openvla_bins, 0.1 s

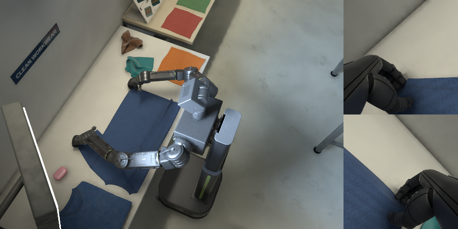R -268 -178 2185, -3 49 87, -92 -35 17, 23, tips 13 20 105, 17 56 105, 3 56 105, -11 56 102, -23 59 92. L -573 179 1975, -3 48 88, 97 23 -9, 24, tips 12 -21 105, 18 -58 105, 3 -57 105, -11 -55 102, -23 -57 92. Base. Camera 2641, 3 -49 -87

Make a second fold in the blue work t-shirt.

128 128 128 128 128 128 52 128 131 127 128 125 127 128 127 128 128 126 128 128 126 128 128 128 128 128 128 128 0 128 123 126 128 131 127 128 129 128 128 128 128 128 128 128 128 128 128
